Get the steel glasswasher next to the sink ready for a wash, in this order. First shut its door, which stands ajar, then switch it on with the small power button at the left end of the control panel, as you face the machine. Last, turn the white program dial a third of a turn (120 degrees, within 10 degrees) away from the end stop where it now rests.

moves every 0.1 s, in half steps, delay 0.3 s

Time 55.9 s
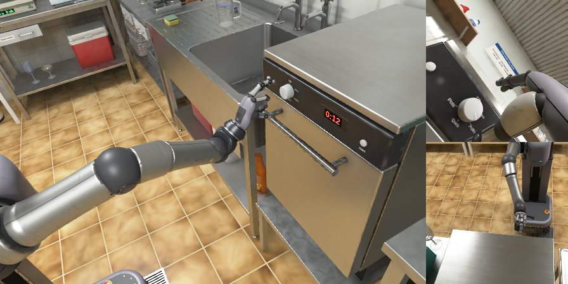C540 R525617422590511543505401516081t513490603i520589604m505590605r492534555e444601353

R477504491
R487504496
hold
R500504502
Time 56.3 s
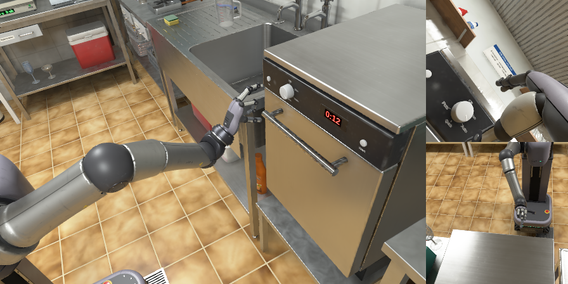C540 R517617419590512543505401516081t513490603i520589604m505590605r492534555e443594349

hold
hold
hold
hold
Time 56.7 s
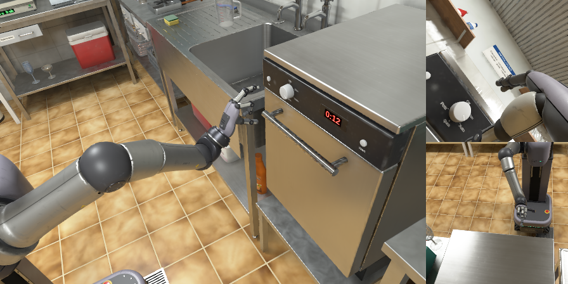C540 R515617418590512543505401516081t513490603i520589604m505590605r492534555e443593348

hold
hold
hold
hold
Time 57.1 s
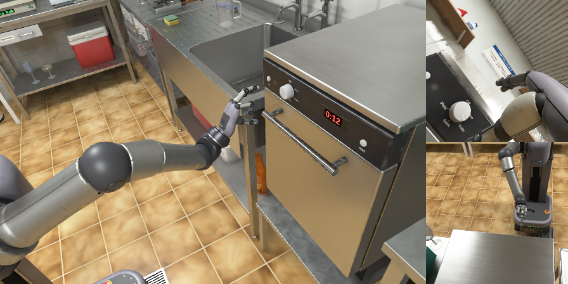C540 R515617418590511543505401516081t513490603i520589604m505590605r492534555e443593347

hold
hold
hold
hold
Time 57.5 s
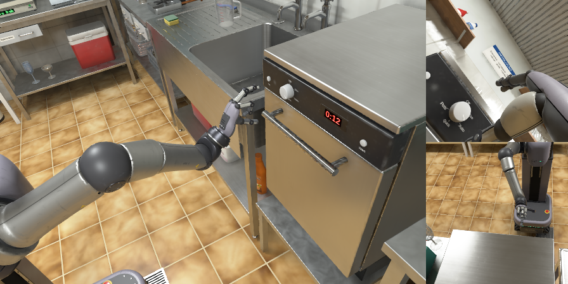C540 R515617418590511543505401516081t513490603i520589604m505590605r492534555e443593348

done
